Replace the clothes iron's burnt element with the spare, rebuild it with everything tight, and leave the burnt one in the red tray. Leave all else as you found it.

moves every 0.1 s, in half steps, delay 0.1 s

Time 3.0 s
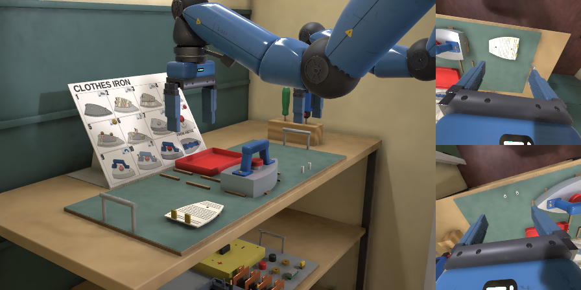C515 R564568576500600500436500423094e619520519 L486553485500600500436500423094e544517436

hold
R500496500 L500496500
R500488500e500488500 L500488500e500488500
R500482500e500482500 L500484500e500482500
Re500488500 L500490498
L502498498
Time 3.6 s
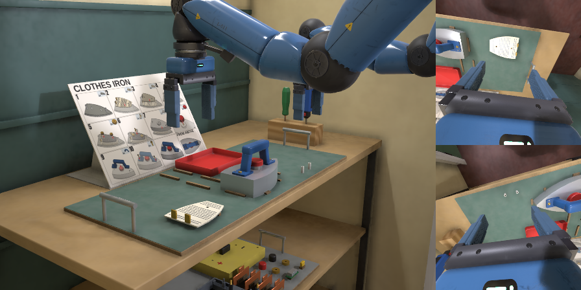C515 R564565576500600500436500423094e619517519 L486551485500600500436500423094e544515436

hold
hold
R508486503510522501474 L513498506508508503481
R518470504520546504500 L531498510517518506500
R530456505528570505500 L553496516527528509500
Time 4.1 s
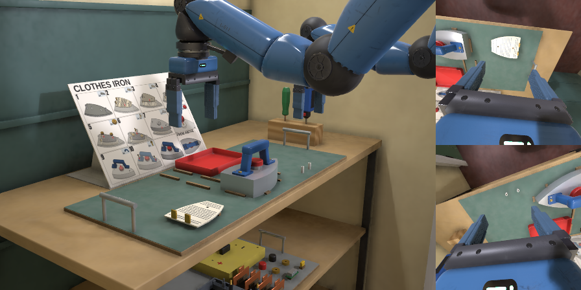C515 R565563576499600507424504436094e621520516 L489551487498600506431503428094e547518433

R540446506535588508500 L572494524537538510500
R542440507539594508500 L589496530547546513500
R539438508539594508500 L601496533553552514500
R539438510539594508500 L605496534555554514500
R537442508537588510500 L605496534555554514500
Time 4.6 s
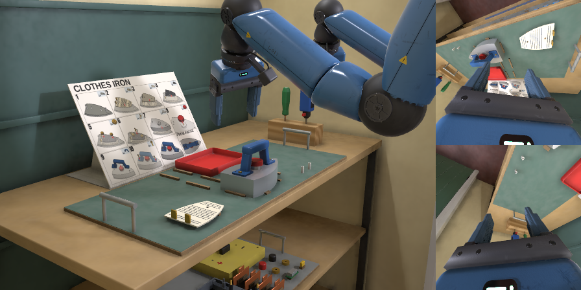C515 R576546578512591539402505520068e625525508 L514549494499587549406516469075e568531416

R532456506529570507500 L607494534555554516500
R522470504520550504500 L609490532555554516500
R512484501510526503500 L600490527549548513500
L582492521541540511500
L559496515531530508500
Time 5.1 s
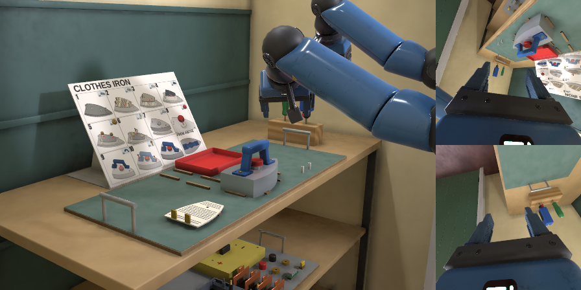C515 R581539579525585546418494556068e623524508 L541547502519557580402504521075e584535401

L537498508520518504500
L518498504510510501500
hold
hold
L500500500
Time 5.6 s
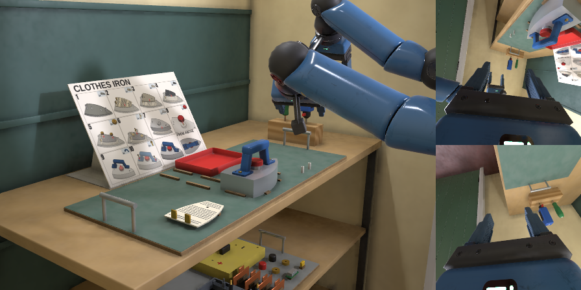C515 R581539579525585546417494556068e623524508 L546547503526550583405500530075e586535400

hold
R500498500 B503495501
B508485502
B514474504
B520465505
B525458506
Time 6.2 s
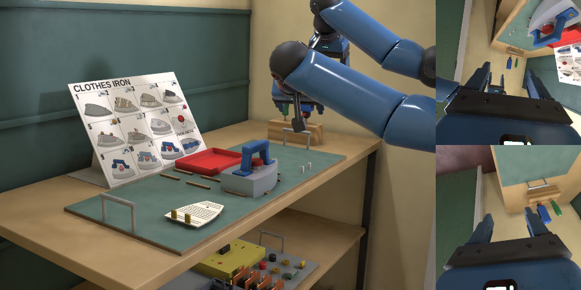C515 R581538589524585546417494555068e624524519 L547546513525550583404500529075e589535411

B528452507
B530447508
B531445509
B531446509
B530447508
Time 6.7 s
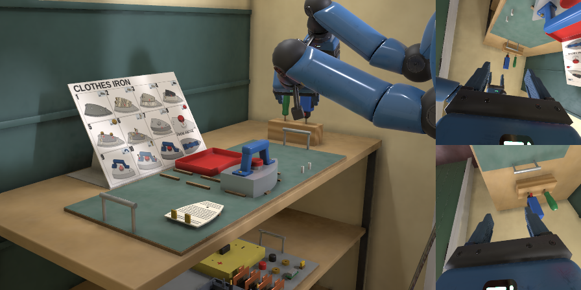C515 R582539621523585547415494552068e627524552 L550547544522550584403500526075e595535442

L500500500 B529450507
B526456507
B521464506
B515472504
B510482502
